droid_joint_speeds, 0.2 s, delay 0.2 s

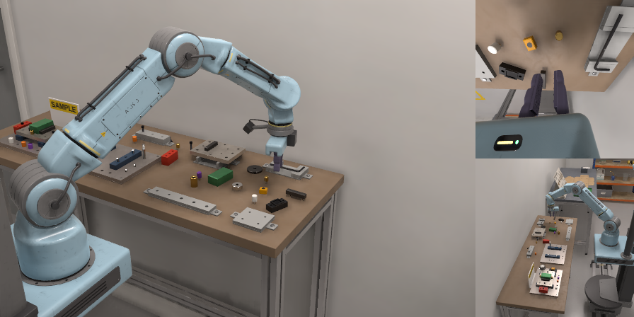R joints 24 48 -4 76 -14 65 30, 615 -268 78, 0 1 -100, 97 25 0, 20. Torso joints 530. Base. Camera -611 -850 743, 78 45 -43, 50 -87 0

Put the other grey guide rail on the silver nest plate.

[0.08, 0.07, -0.07, -0.06, 0.08, -0.01, 0.13, 0.67, 0.000, 0.000, 0.000, 0.00]
